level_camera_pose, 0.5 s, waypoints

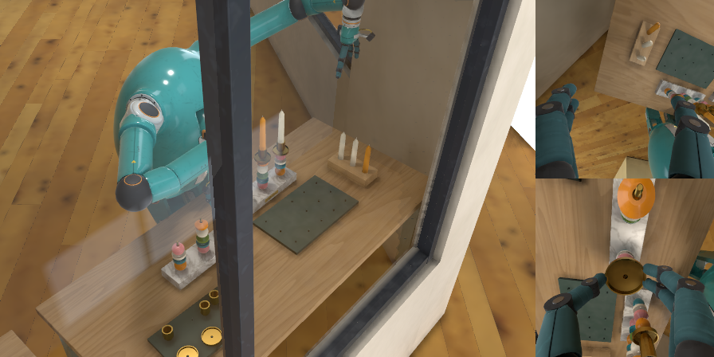R -125 1264 1290, 0 100 0, -84 0 54, 50, tips 0 -34 145, 12 33 147, -12 33 147. L 277 1038 1753, 0 100 0, -44 0 -90, 126, tips 0 75 145, 12 -74 147, -12 -74 147. Base. Camera 1432, 1 67 75, 100 -1 0
R469816573500600500416500554050t500500500i500500500m500500500 L569759688500600500456500410126t500500500i500500500m500500500 B500500500

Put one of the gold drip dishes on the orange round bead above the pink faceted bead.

R468818572500600500416500554035t500509498i500492499m500493499
